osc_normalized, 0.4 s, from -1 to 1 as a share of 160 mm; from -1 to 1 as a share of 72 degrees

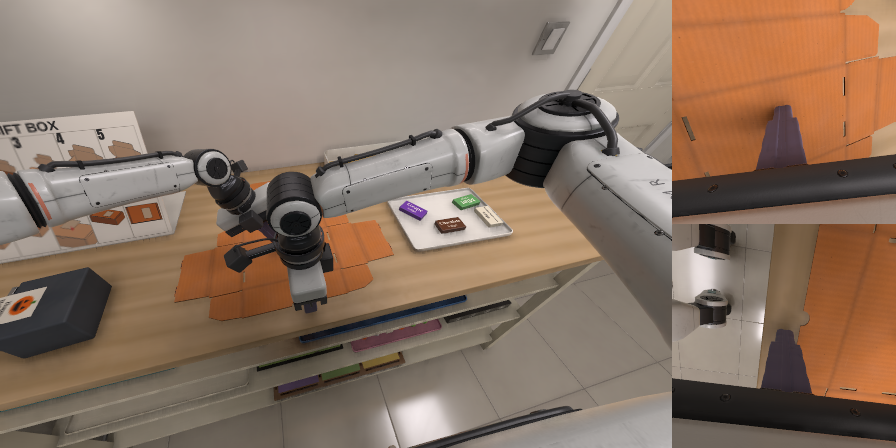R 377 -16 881, 1 0 -100, 100 3 1, 0. L 554 17 865, 2 -40 -92, 4 -92 40, 0. Base. Camera 146 -17 1330, 69 -15 -71, -22 -98 0

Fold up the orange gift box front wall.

[0.014, -0.004, -0.004, 0.000, 0.000, 0.000, 0.99, 0.000, -0.001, -0.008, 0.000, 0.000, 0.000, 0.99, 0.000, 0.000, 0.000]
